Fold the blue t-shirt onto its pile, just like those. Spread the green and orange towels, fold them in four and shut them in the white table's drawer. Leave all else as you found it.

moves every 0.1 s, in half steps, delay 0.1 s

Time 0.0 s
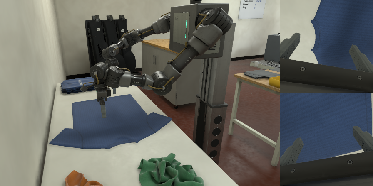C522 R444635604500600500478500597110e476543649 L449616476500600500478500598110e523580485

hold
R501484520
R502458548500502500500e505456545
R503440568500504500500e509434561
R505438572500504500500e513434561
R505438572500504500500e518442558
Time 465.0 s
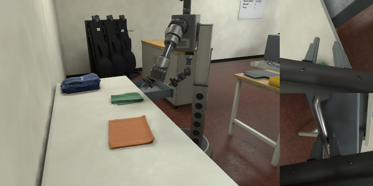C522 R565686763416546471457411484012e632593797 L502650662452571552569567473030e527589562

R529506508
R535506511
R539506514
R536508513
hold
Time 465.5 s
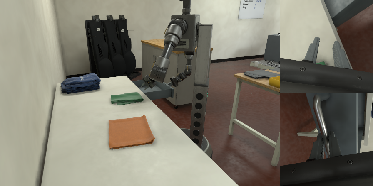C522 R566686763416545471458411484012e633593796 L502650662452571552569567473030e527589562

R533510512
hold
R530512510500500496488
R516512505
R505512502501500493528
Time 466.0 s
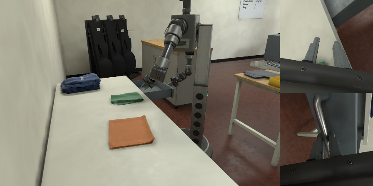C522 R566685763415544470458410485012e634593796 L502650662452571552569567473030e527589562

R503512501
hold
R497502499 L499500498
R502498499
R521488505
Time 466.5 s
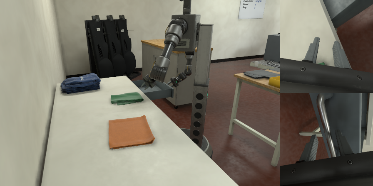C522 R567687763417547471456412485040e633593796 L502650662452571552569567473030e527589562

R543478514
R554472517
R549468513500500500500
R523454502501504497500
R497440490503510492500
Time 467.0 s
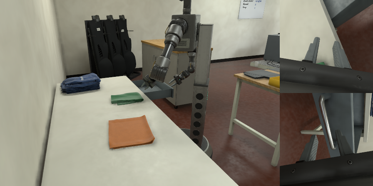C522 R577680766417548471455412484040e639587801 L502650662452571552569567473030e527589562

R484430486503512489500 L498500501
R484430486503512489500
R486430487502512490500
R481432485502512490500
R461446473501514493500e491494509
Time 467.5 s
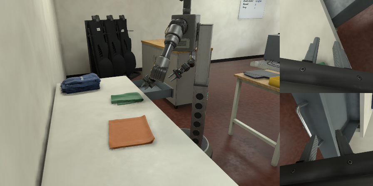C522 R574662763420556482445417487040e642574810 L502650662452571552569567473030e527589562

R442462460501516493500
R431470452501516493500
R429470453499516494500
R429468453499516494500
R431466452499516494500
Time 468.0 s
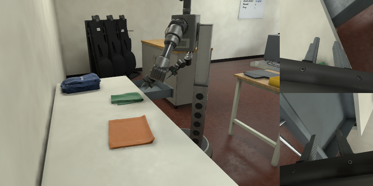C522 R558652752422562493438422495040e638580808 L502650662452571552569567473030e527589562

R433466453501516493500
R433468451501518493500e462576425
R434468450501518493500e457582407
R433466449502516495504e459584384
R430466450502516495500e474586347
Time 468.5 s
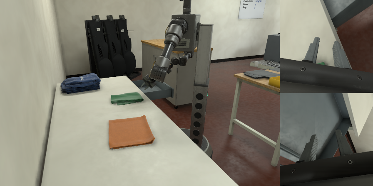C522 R540643740426567505433426505040e629598791 L502650662452571552569567473030e527589562

R435470457499516494500e488574322
R461482473500512496500e496544369
Re500516444
hold
R500502504
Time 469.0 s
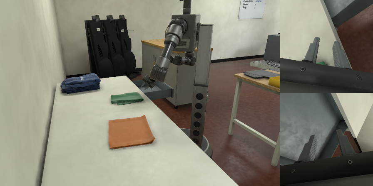C522 R530638732429570511431428511044e625613760 L502650662452571552569567473030e527589562

hold
hold
hold
hold
L501500502 B500500501
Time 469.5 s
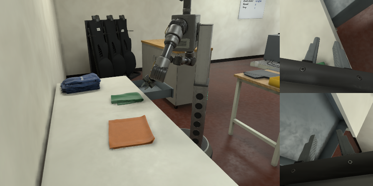C522 R529638732429569512431428511044e625613759 L502650662452571552569567473030e527589562

B500500507
B500500518
B500500531
L501500497 B500500544
R499500498 L501500497 B500500554
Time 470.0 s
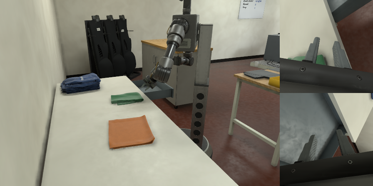C522 R526638727428569507431428506044e620613760 L503650656449571548571567478030e533589558

B500500563
B500500569
B500500574
L501500497 B500500576
B500500576
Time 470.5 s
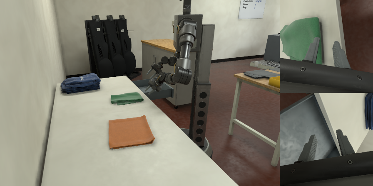C522 R515638708429569491431428491044e599613762 L509650634439571536574567494030e562589544

B500500573
B500500568
B500500561
B500500553
L498500501 B500500542
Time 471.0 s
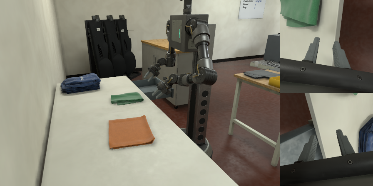C522 R508638682434569471437428471044e575613757 L524650608431571517573567515030e598589538

B500500531
B500500517
R499500503 L497500504
hold
hold
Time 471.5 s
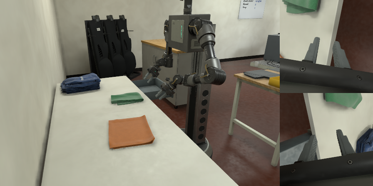C522 R508638674437569466439428466044e567613754 L529650603430571512571567521030e610589538

hold
hold
R496512475496502500500e511504483 L484500517496498502505
R491526451493504499500e509508469 L465502536493496504510
R487532439490506498500 L455504548494494505500
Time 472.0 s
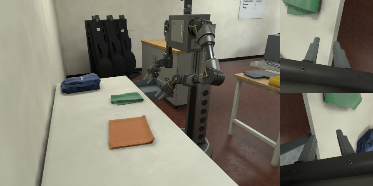C522 R507640671436569465439428469044e567613753 L527650605429570510571568520030e609591540

R485530436490506498506 L455504548492494506511
R488530437490504498500 L457502547491494505500
R490528440490504498500 L457502544491494505505
R490528440490504498500 L457502544492494506500
R490526445491504500500 L460502541494494505500
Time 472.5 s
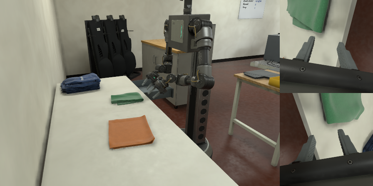C522 R504648655436567463436426478050e565615742 L515651617426567502566572519051e603605559

R493516465 L473500527
R498506487497500499500 L489500510498498501500
hold
hold
hold
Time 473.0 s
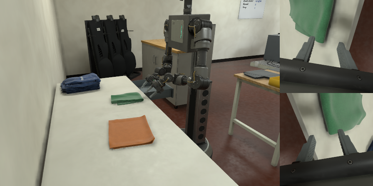C522 R503651649435566461436426481050e564616737 L510652621425566498564574519051e599609569

hold
R500496500 L500494500e494494496
R500482500e499482498 L500482500e494480496
R500466500e499466498 L500466500e497466499
R500456500e499458498 L500456500e500458500
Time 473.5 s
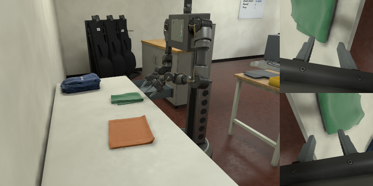C522 R503649649435566461436426481050e564614737 L510649621425566498564574519051e598608569

R501456502e499458498 L500454500e501458502
R500462500e499460498 L500462500e500460500
R500478500e499474498 L500480500e500474500
hold
L500500500
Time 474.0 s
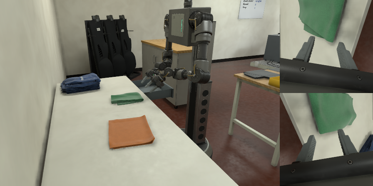C522 R503640649435566461436426481050e563604737 L510640621425566498564574519051e598598569

R500500500
hold
hold
B501500505
B503500515
B506500529
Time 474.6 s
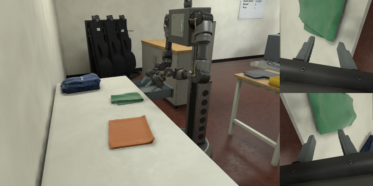C522 R503640648436565460436426481050e563605737 L510640621425566497564574519051e598598569

R499500498 B509500541
L500500496 B512501553
B514501562
R501500497 B515501568
R501500497 B516501573
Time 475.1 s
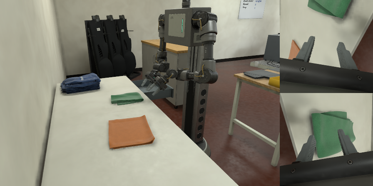C522 R503640630443566451440426471050e548605728 L515640604426566485560574529051e611598567

B517501576
B517501575
B516501572
B514501566
B513501558
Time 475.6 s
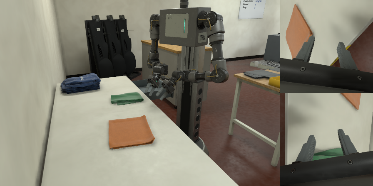C522 R512640598460566436452426454050e527605706 L530640577434566464549574546051e631598570

B511501547
B508501536
R499500503 L498500501 B505500523
L499500503 B503500510
R497498504 B507500502
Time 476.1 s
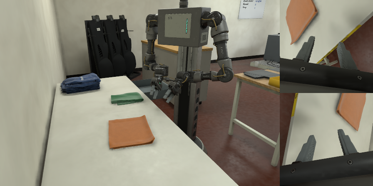C522 R519640584469566431458426448050e517605691 L540640566440566455542574552051e642598574

L499500503 B518500499
R496502497 B532500499
B544500500
B553500500
B558500500
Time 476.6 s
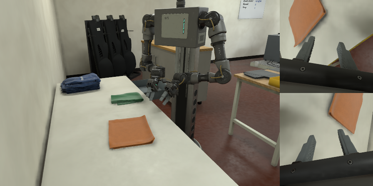C522 R509640572470565431459425448050e509605681 L531640554440566455542574552051e635598564

B560500500
B559500500
B553500500
B544500501
B533500501
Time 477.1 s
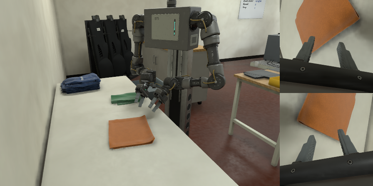C522 R490640547470566431459426447050e490605657 L512641529440566455542574553051e616598540

B520500500
B509500503
B511500516
B520501533
R499502494 B527501544
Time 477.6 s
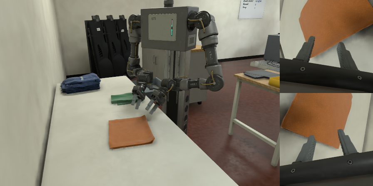C522 R487639539472565429461425447050e482605647 L509640521441565453540575553051e610598532

L496506488 B527501542
B520501530
L503496505
R505494513
hold
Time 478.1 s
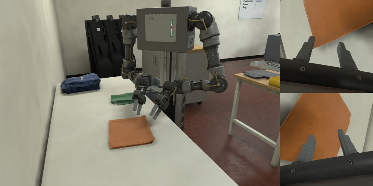C522 R490640522480566428466426442050e473605628 L514641507447566447534574558051e614598530

hold
L496504493
hold
hold
hold
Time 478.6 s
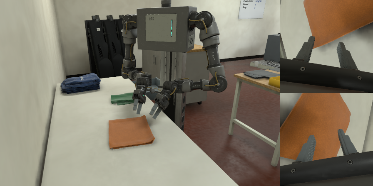C522 R490640522480566427466426442050e473605629 L514641507447566447534574558051e614598530

hold
hold
R481504485512492501500
R466508473523484502505
R454508467530480502500
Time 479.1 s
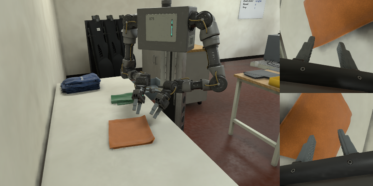C522 R488640521482569430469428437050e472604628 L514640508446566447534574558051e614598530

R454506467532480502500
R454504467530480502500e502498468
R455504469530480502505e541504466
R457506473530480502500e560504454
R455506474530480502500e559500439
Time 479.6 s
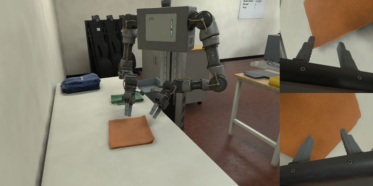C522 R476642513490586449484449416060e467603618 L514640508447566447534574558051e614598530

R454506472530480502500e542492425
R454506472530480502505e523484417
R455504469529482503500
R455502469529482503500
R453500470530482502500
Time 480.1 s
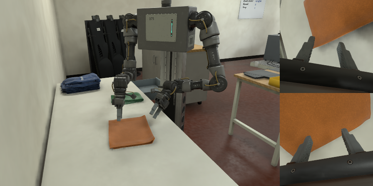C522 R464644505495596473501473404065e476601599 L514640508447566447534574558051e614598530

R454500472530480502505
R454502472530480502500
R455502474529482503500
R471500483517490503500
hold
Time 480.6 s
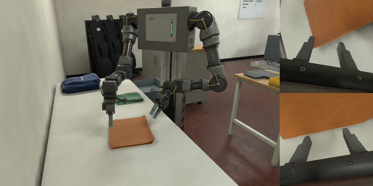C522 R452645498495600499518500402070e469590576 L514640508447566447534574558051e614598530

hold
hold
hold
hold
hold
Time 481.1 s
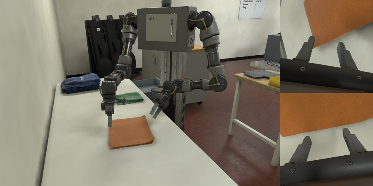C522 R452644498495600499518500402070e468588574 L514640508447566447534574558051e614598530

R498502501
R498500501
hold
hold
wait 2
L494498501501500502500
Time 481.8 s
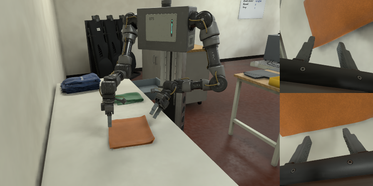C522 R452645497495600499518500402070e467588574 L514640508447566447534574558051e614598530

L486496503503500505500
L475492504505502509500
L465488507505504511500e486496482
L455486509507504514500e482496478
L448486513511504517500e478494475
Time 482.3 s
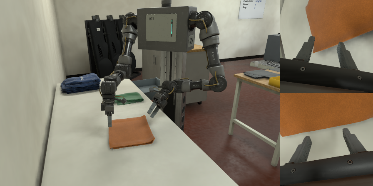C522 R452645497495600499518500402070e467588574 L509639509442564449531574559051e612598528

L443484516514504518500e477492473
L439480522516506519500e476490470
L437480526521508519500e473490464
L437484530523510518500e471486461
L439486534526510516500e467484458
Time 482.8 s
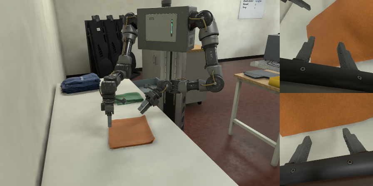C522 R452645497495600499518500402070e467588574 L494634513430560460521570568051e606596521

L443488538529510512500e467480456
L451492541533510508500e464478456
L458498541536510504500e463474454
L468504539536508500500e462470452
L480508535535506493500e460468453
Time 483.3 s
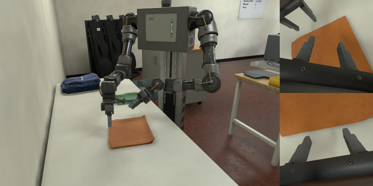C522 R452645497495600499518500402070e467588574 L480632523422560482521552583051e596591511

L490512530536504486500e458464454
L501518524535500480500e459462456
L512520514533498476500e459460456
L522522504528494472500e462460456
L532522493525490469500e462458461
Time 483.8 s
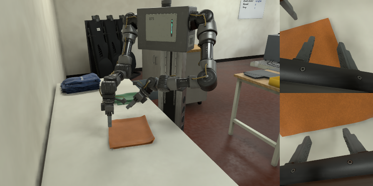C522 R452645497495600499518500402070e467588574 L477636530429571503526522594051e586582499

L537520484521486467500e463456463
L543518474519482466500e464454465
L545514466513480464500e466458468
R500500500 L547510460509478464500e468458472
L547504456504476469500e470460477
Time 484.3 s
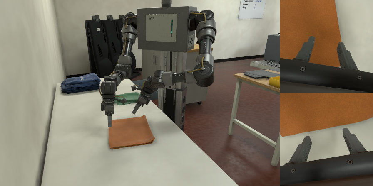C522 R452645497495600499518500402070e467588574 L487641525451587509515498599051e578572490

L546500454501476470500e476462479
L544498455500478473500e475466481
L541494457499478476500e478470484
L535492459496480479500e480474488
L527492466495484482500e484478490
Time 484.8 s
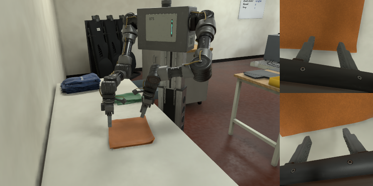C522 R452645497495600499518500402070e467588574 L499641514473596502493496600051e572563485

L523494475495488487500e486484494
L515494481495490491500e491488496
L509496491e495492498
L503498496
hold
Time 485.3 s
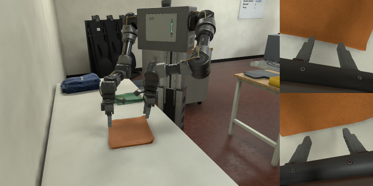C522 R452645497495600499518500402070e467588574 L504639507483598497482500598051e570559483

hold
hold
R500514500 L500520500500500500507
R501528502 L501542502500500500514
R501536502 L502552504
R503536501 L501550502500500500512
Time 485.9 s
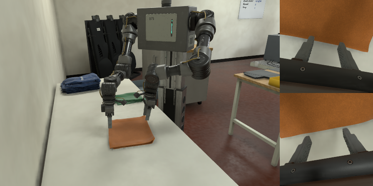C522 R452648497495600499518500402070e467588574 L504643507483598497482500598060e570561484

R503536501 L501550502
R503532501 L501546502
R500518500 L501530502
R500506500
hold
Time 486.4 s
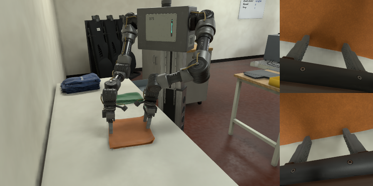C522 R452656498495600499518500402070e466587573 L505655508483599497482500598072e571567488

L501500502
hold
hold
hold
R501498502
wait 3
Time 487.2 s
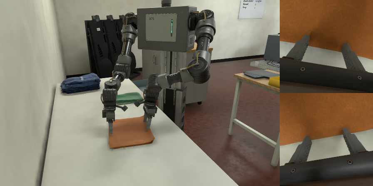C522 R452656498495600499518500402070e466587574 L505655508483598497482500598072e571567488

R502512499 L500514500
R502524499 L500526500
R502522499 L502526499
R502514499 L501516497
R502512499 L499512498
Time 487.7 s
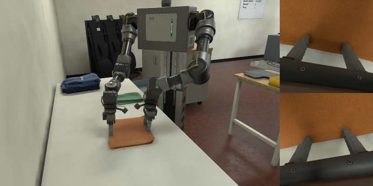C522 R453660498495600499518500402070e466587573 L505659508483598497482500598072e571569490

R502510499 L500512500
R502506499 L500508500
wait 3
R500504500500500500491 L500504500500500500490
L500504500500500500490
L500504500500500500490
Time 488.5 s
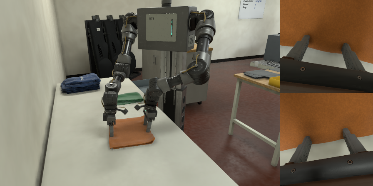C522 R453661497495600499518500402069e466586572 L505661508483598497482500598072e571569490

R501504502500500500503
L500504500502500499503
hold
R498506501 L500504500500500500500
hold
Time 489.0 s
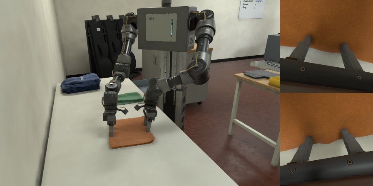C522 R453661497495600499518500402064e466586572 L504661508483598497482500598065e571569490

R498504501502498499491 L502504499500500500492
hold
hold
R500504500500500500503
hold
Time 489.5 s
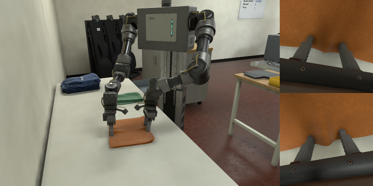C522 R453661497495600499519500402055e466586572 L505661508483598497482500598058e571569490

hold
R499504503500500500491 L500504500500500500495
hold
hold
hold
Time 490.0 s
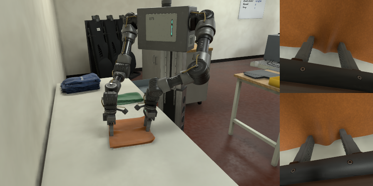C522 R453661497495600499519500402050e466586572 L504661508483598497482500598053e571569490

R500506500500500500503
hold
R500504500500502500496 L500504500500500500493
hold
L500504500502500499493
R498506501502500499493
